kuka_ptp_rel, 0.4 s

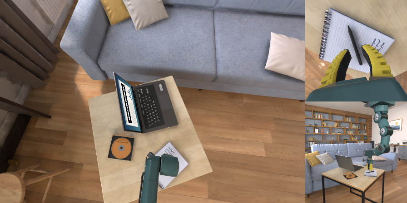R joints 1 -29 23 88 0 -81 -86, 225 -64 655, 1 0 -100, 100 -9 1, 31. Torso joints 303. Base. Camera 255 6 1474, 36 4 -93, 11 -99 0

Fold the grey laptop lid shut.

PTP_REL {A1 -11.13, A2 -2.12, A3 7.56, A4 8.64, A5 -0.01, A6 -14.11, A7 23.75}
GRIP(0.3)
